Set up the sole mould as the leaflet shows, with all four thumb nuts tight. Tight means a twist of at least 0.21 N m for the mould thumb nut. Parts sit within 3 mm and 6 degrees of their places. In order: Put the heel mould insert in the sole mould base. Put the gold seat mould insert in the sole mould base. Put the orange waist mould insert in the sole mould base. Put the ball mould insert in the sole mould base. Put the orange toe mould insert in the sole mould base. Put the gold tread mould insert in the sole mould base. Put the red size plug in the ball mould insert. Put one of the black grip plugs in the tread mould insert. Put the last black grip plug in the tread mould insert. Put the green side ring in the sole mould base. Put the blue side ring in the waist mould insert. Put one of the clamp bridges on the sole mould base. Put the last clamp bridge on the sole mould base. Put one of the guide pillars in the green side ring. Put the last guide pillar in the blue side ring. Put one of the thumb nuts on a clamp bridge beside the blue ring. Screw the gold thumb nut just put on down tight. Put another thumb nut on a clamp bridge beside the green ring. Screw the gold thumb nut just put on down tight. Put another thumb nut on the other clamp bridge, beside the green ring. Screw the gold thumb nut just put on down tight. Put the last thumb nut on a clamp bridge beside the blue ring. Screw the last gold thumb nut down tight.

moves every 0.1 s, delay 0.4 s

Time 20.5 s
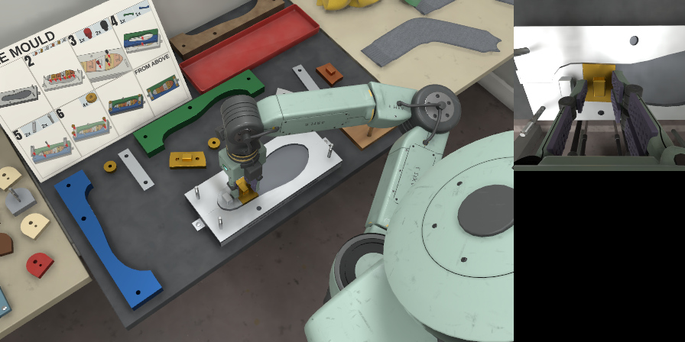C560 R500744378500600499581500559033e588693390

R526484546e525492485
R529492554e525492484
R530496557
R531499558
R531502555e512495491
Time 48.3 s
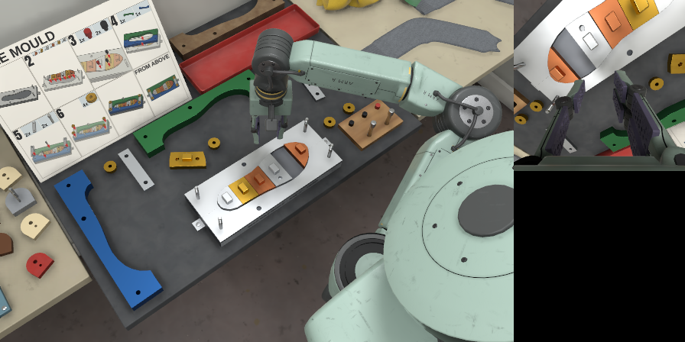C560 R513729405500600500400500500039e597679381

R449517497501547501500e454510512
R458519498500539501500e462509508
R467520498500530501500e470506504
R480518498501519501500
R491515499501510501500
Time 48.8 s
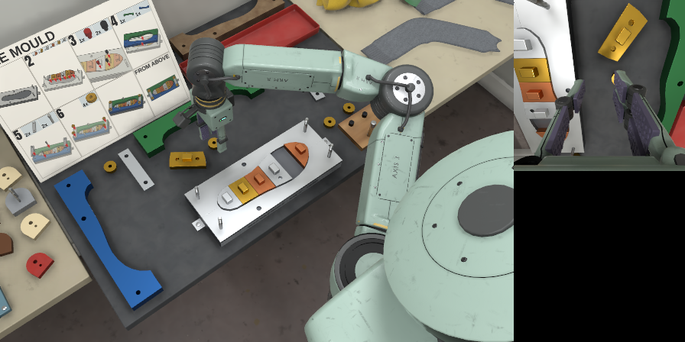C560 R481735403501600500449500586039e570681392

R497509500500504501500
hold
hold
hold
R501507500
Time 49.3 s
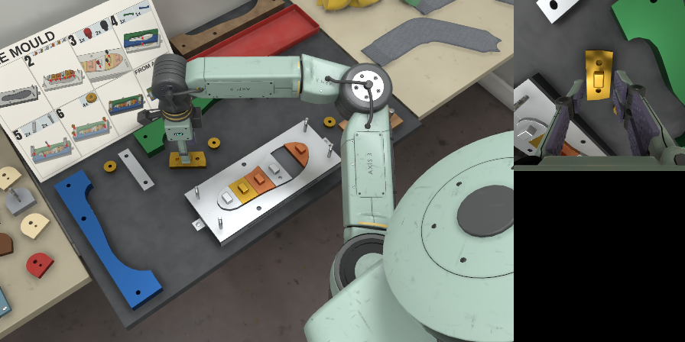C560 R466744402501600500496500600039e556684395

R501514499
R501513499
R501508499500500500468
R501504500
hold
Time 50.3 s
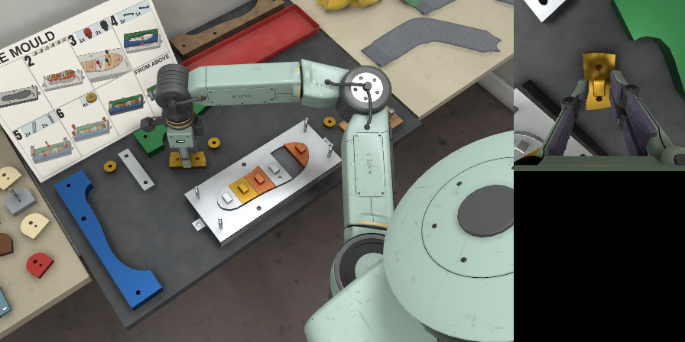C560 R466750402500600500496500600029e556687396

R500499500
R500493500
R500487500
R500481500
R500477500
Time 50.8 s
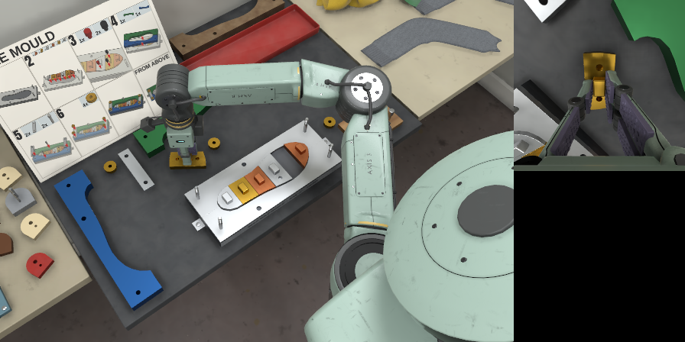C560 R466750402500600500496500600016e556687396

R500480499
R499485499
R500492499
hold
hold
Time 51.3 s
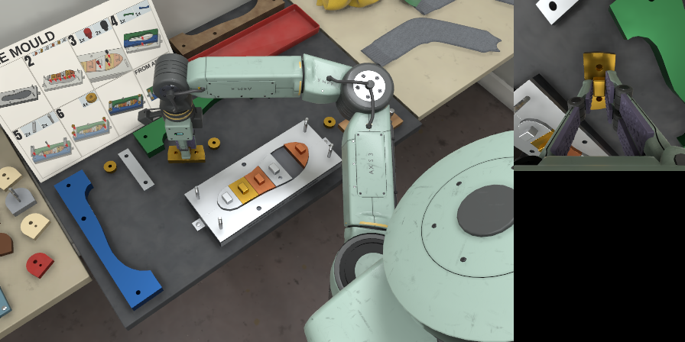C560 R466742402500600500497500600016e556684395

hold
R508494500500504500500
R519489499500509500500
R534485499500515500500e532503499
R545485499500521500500e543505497
R555487499499526500500
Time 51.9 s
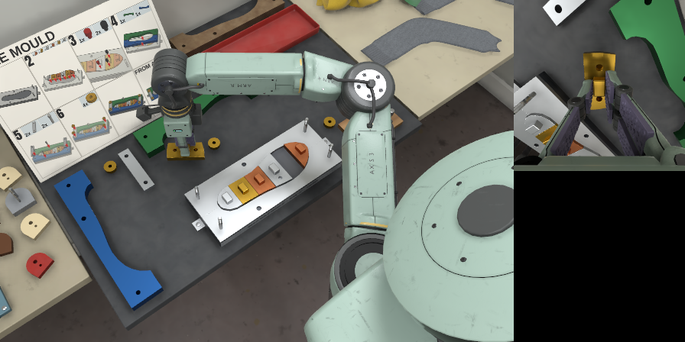C560 R466740402500600500496500600016e556682394

R560488498499528499500
R562492498500529499500
R561496497500528499500e556502476
R557500496499527500500e552515479
R552504496499525500500e545513477
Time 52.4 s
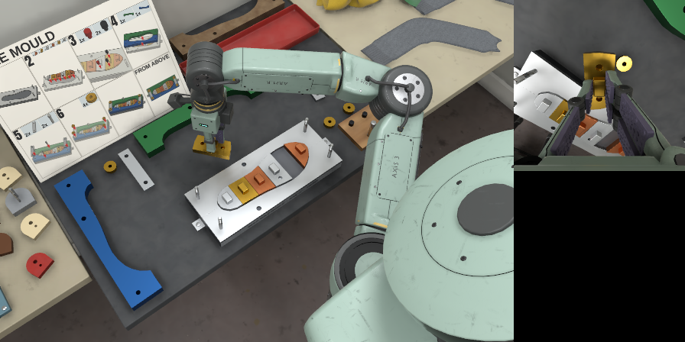C560 R482734401499600501523499597016e575681391

R541510497499519499500
R530514499499514499500
R517515500500508499500
R507511500500503500500
R502506499500501500500
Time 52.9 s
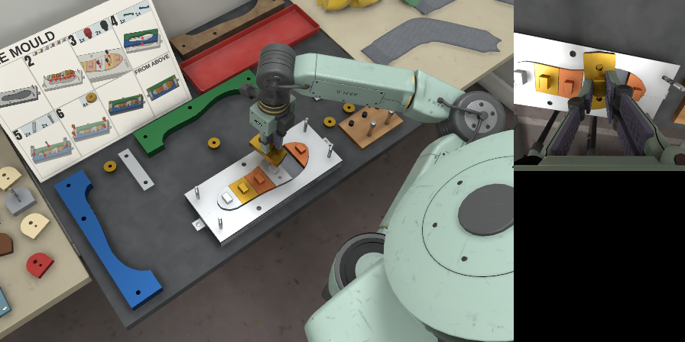C560 R514732399499600501568500573016e604683378

hold
hold
hold
R500501500
R501503500
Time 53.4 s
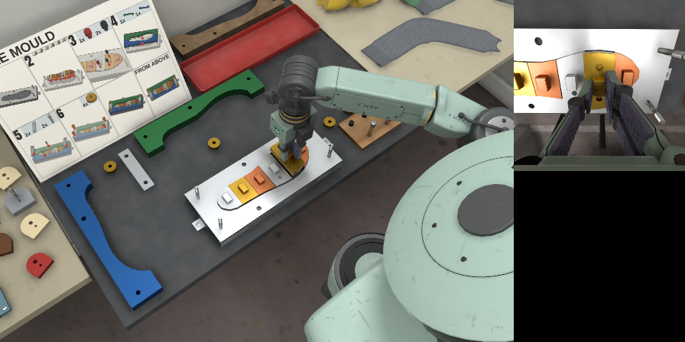C560 R525739398500600500580500560016e612686372

R501503500
R500502501
R500501500
R500500500
R500500499
R500501499
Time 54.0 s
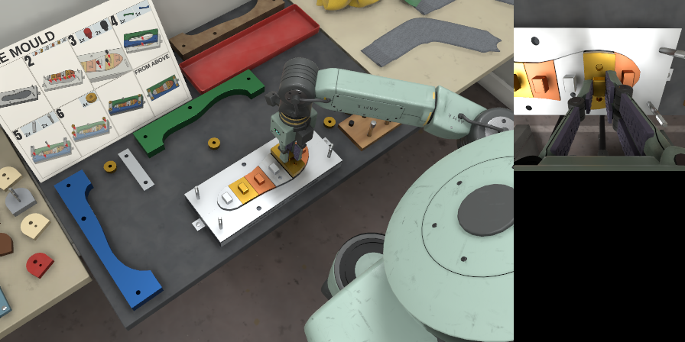C560 R526741398500600500580500559016e612687373

R500502500
R500502500
R500501500
R501501500
R501501500
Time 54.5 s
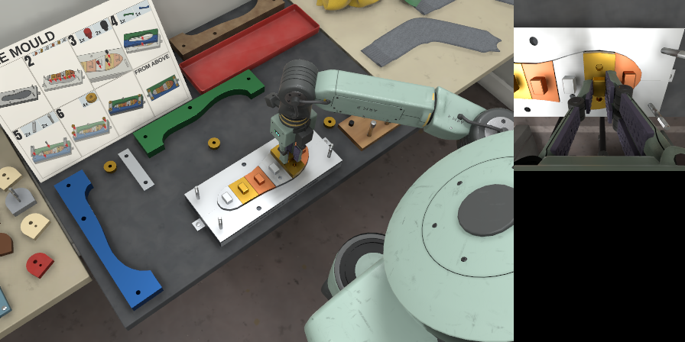C560 R525742398500600500580500559016e612687373

R500502500
R500502500
R500502500
hold
hold
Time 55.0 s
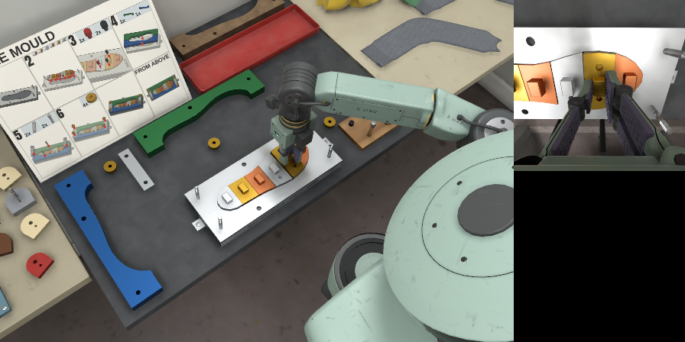C560 R526743398500600500580500559016e612688373

hold
R500500500500500500516
hold
hold
hold
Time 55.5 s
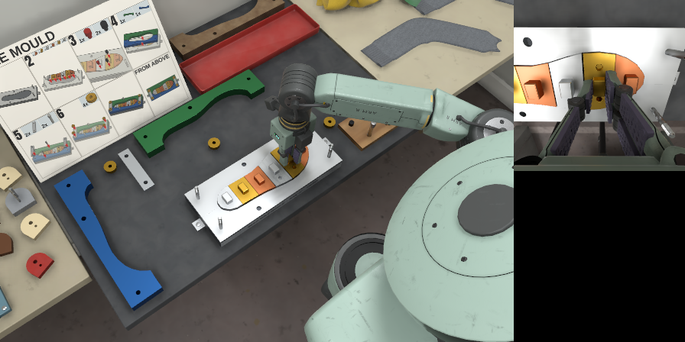C560 R526745398500600500580500559016e612688373

hold
hold
hold
hold
R500489500
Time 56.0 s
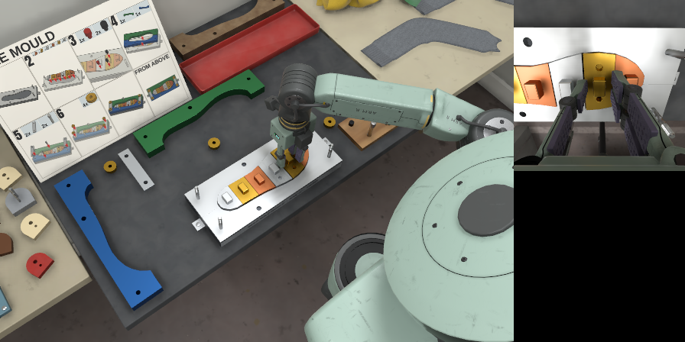C560 R526745398500600500580500559032e612688373

R501478501
R503471502500501500500
R506469505499503500503
R520472515499508500503
R535478526500513500503
R544486533500516500495
R548491536500518499500
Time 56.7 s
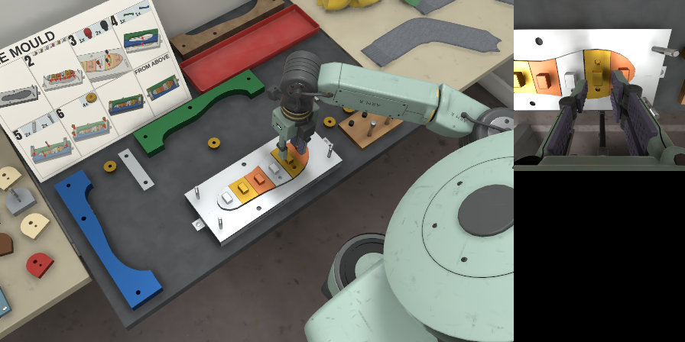C560 R526737398500600501581500559032e612685372

R549495538500519499500
R551498539500520499500
R550503538501520500500
R549507537501520500500
R546510535501519499500
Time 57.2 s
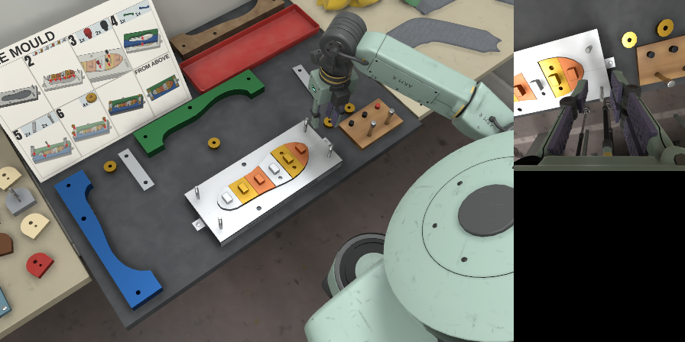C560 R548726414500600500594500534030e619682363

R544513533501517499500
R536519526501513499500
R528525520501510499500
R514529511501506499500
R504531505
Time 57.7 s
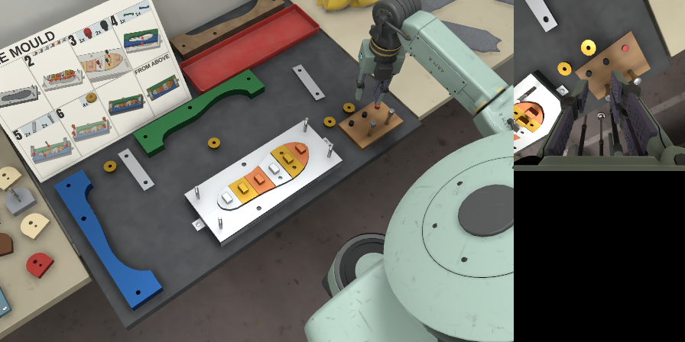C560 R574728433499600500600501499030e623684359

R499525501
R499517500500500500500
R499508500
hold
hold
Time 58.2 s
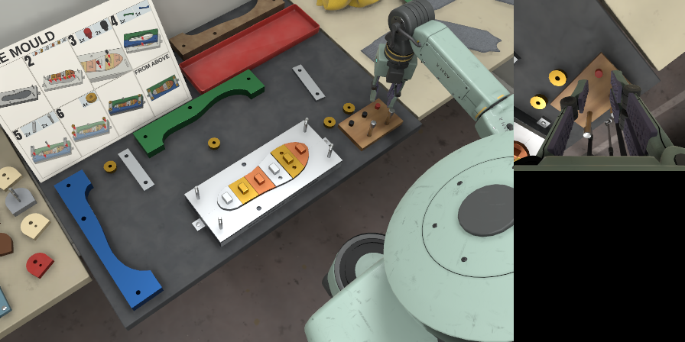C560 R584742440500600500599500486030e625691360

hold
R500506500
R500512500
R500512501
R500508501500500500470
hold
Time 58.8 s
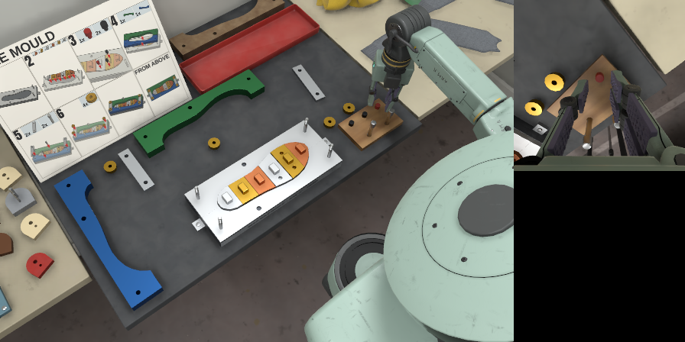C560 R584745440500600500599500486030e625693360

hold
hold
hold
hold
hold
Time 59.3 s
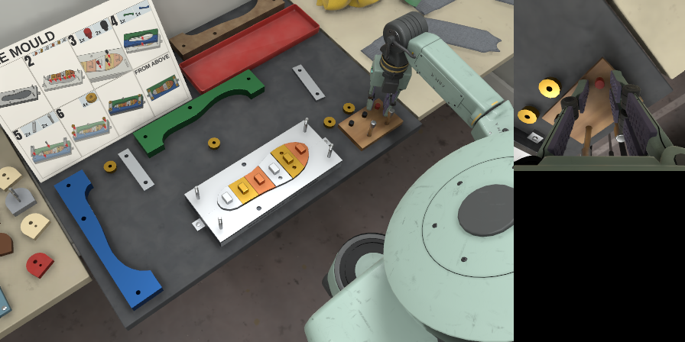C560 R584750440500600500599500486026e626695360

hold
hold
R500497500
R500493500
R500488500
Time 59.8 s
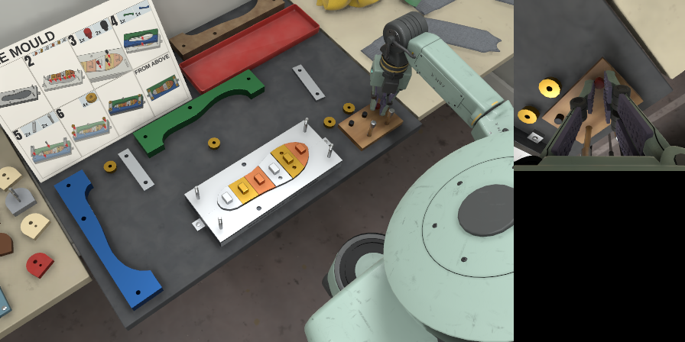C560 R584750440500600500599500486012e626695360

R500484501
R500482501
R499484500
R499490499
hold
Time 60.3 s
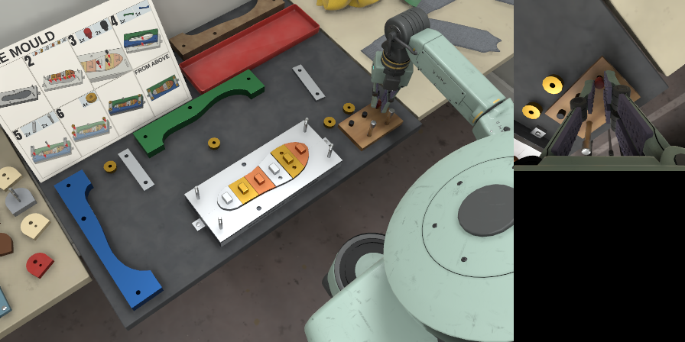C560 R584747440500600500599500486012e625694360

hold
hold
R495494495500499500500
R488488488500498500500
R477485478500496500500e502494494
R468485469500494500500
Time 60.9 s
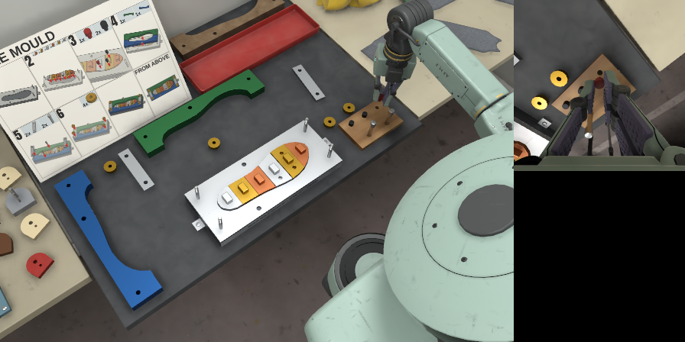C560 R584740440500600500599500486012e624690360

R461486463500494500500
R458488460499493500500
R455489458499492501500
R455490459499493501500
R455492459499493501500
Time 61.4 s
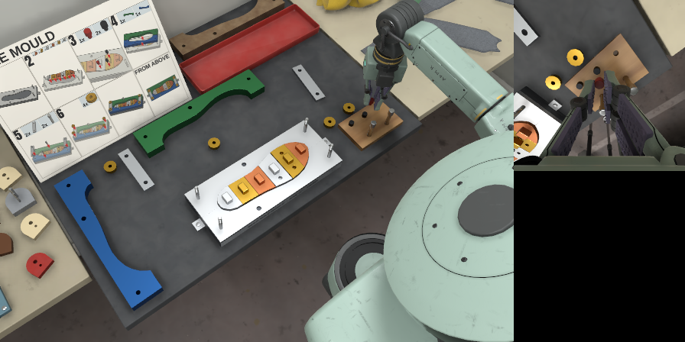C560 R574735431500600501600500492012e625687357

R453495458499493500500
R451497457499492500500
R453500459499493501500e482494518
R454506461499493501500e480508528
R459512465499494501500e478512530
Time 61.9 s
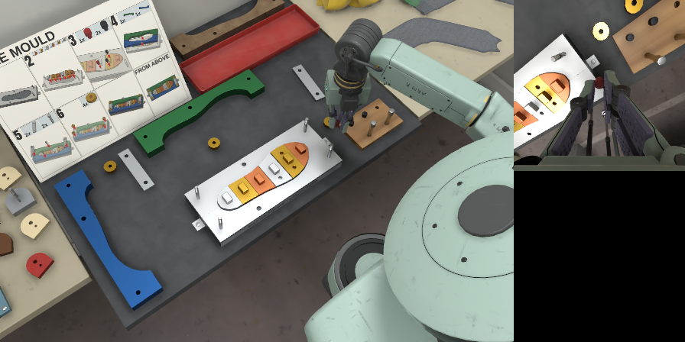C560 R550729410500600501600500505012e623681357

R471520475499495501500
R484524485
R493521493
R498515498
R500508499
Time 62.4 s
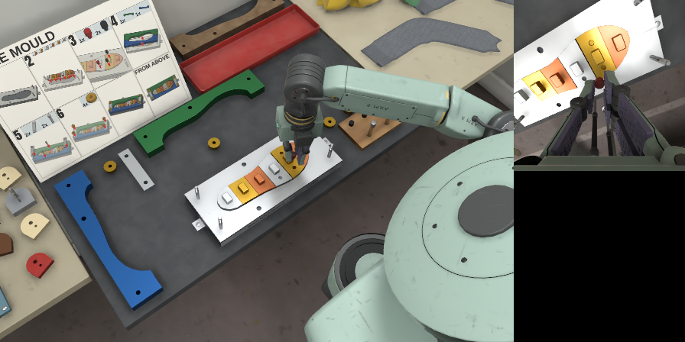C560 R527730391500600501599499517012e613680369

hold
hold
R500500500
hold
R501502500
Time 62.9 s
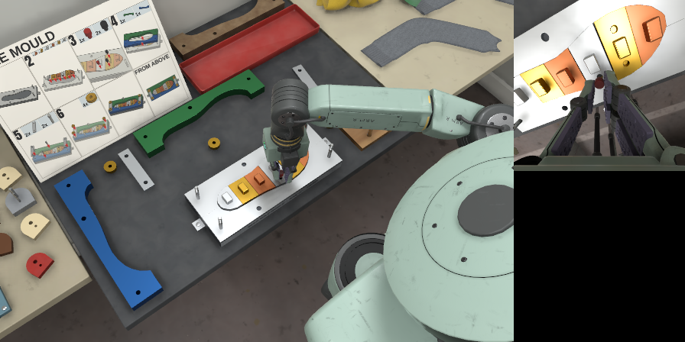C560 R521740385500600500598500520012e611683372

R501505501
R501505501
R500503500
R500502500
R500502500
R500503500
R500503500
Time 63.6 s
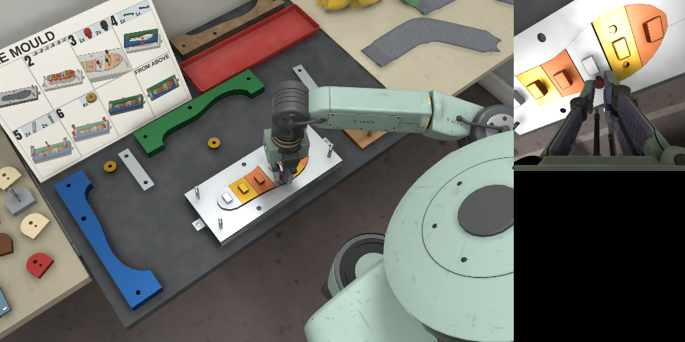C560 R521742385500600500598500520012e611683372

hold
hold
hold
R500502500
R500503500
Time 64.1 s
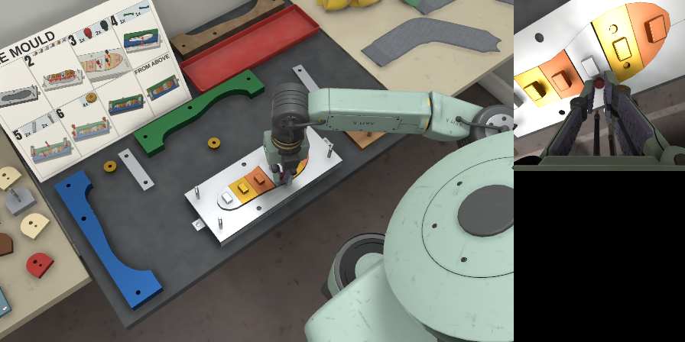C560 R521743385500600500598500520012e611684372

hold
R500502499500500500514
R501501499500500500509
hold
R500500500
hold
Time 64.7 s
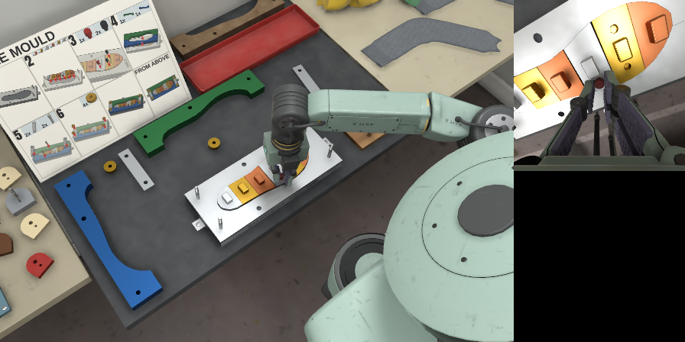C560 R521744385500600500598500520012e611684372

hold
hold
R500489501
R501478502
R506472506500499500500
R513472512500498500509
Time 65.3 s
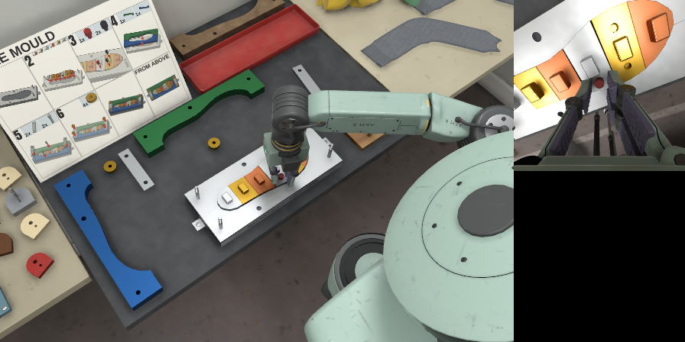C560 R521744385500600500598500520021e611684372

R524477525499497500500
R535483538500496499500
R541491545500495499500
R543497548500494500500
R545504548500494500500e513513491
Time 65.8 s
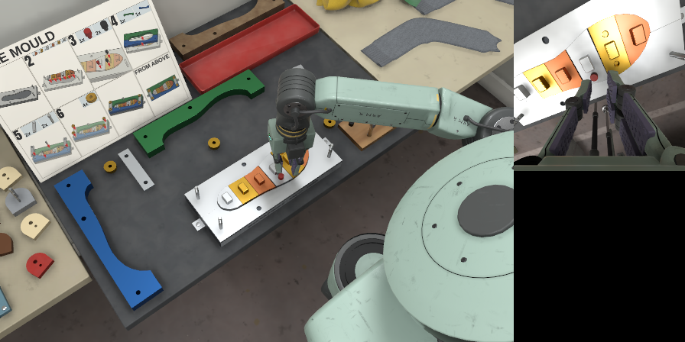C560 R524734388499600500598500521021e613681369

R545510546501495499500e510502489
R544516545501495499500e508504492
R539521540501496499500
R531527532501497499500
R519527522501497499500
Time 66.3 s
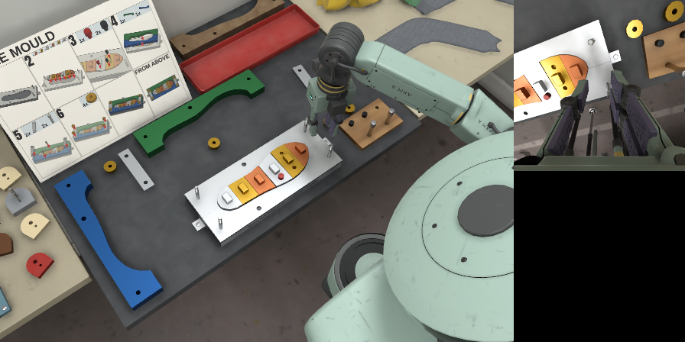C560 R546729410499600499595501531030e621688363

R509522511
R503517505
R501510501501500500500
hold
hold
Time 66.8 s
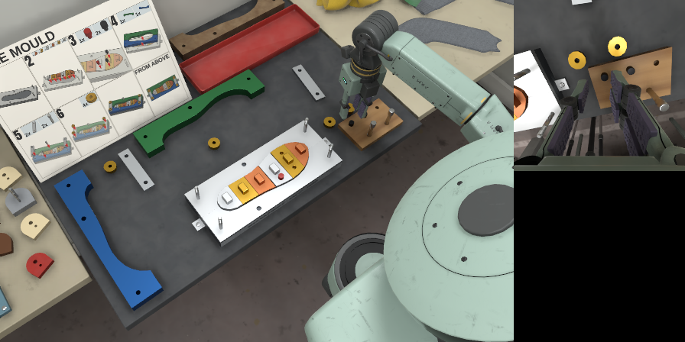C560 R564739428500600499593501537030e624693362

hold
R500506500
R500513499
R500513499
R500508500500500500470
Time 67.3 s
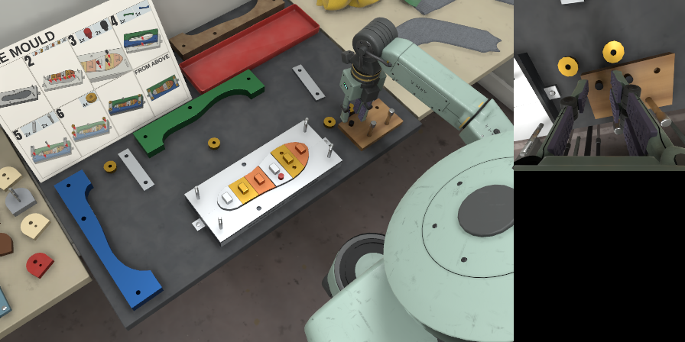C560 R566745430500600500593500538030e625696362

R500504500
hold
hold
hold
hold
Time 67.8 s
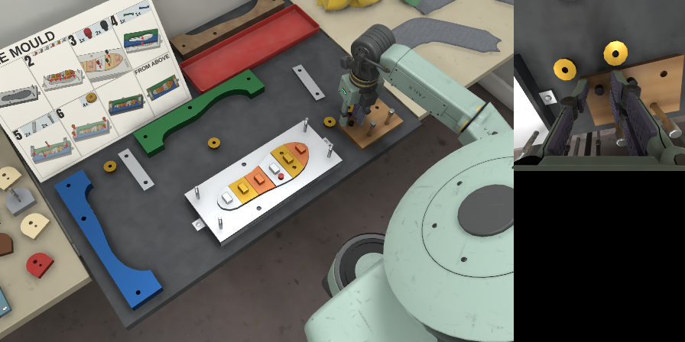C560 R566750429500600500593500538029e625698362

hold
hold
hold
R500497500
R500492500
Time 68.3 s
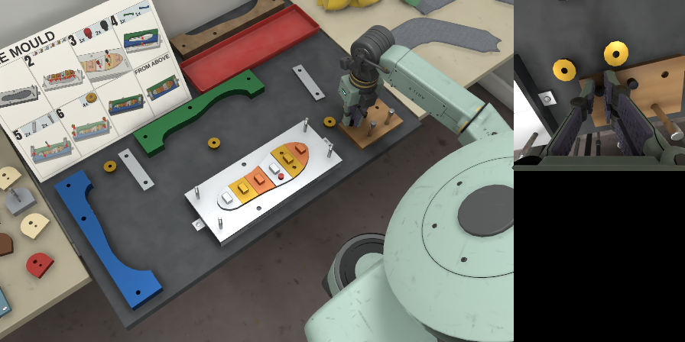C560 R566750429500600500593500538012e625698362

R501487500
R501484501
R500482501
R499483500
R500489499
hold
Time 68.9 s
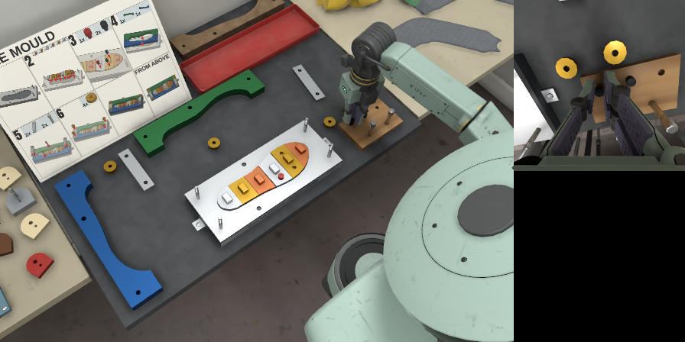C560 R566747429500600500593500538012e625697362

hold
hold
R495493497500498500500
R488486493500495500500
R476481485500489500500
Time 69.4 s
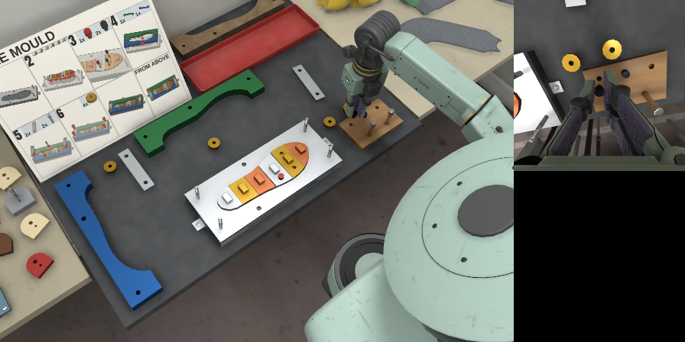C560 R566740429500600500593500538012e624693362

R465481478500484500500
R456483473500481499500
R452486471500479499500
R448491470500477500500
R447497469499477501500
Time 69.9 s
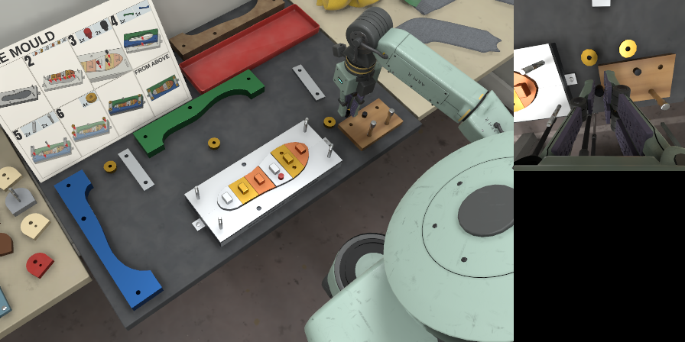C560 R558734425500600500587500549012e623691363

R453506472499480500500
R461513477500483500500
R473520484500487501500
R485524491499492501500
R493520496
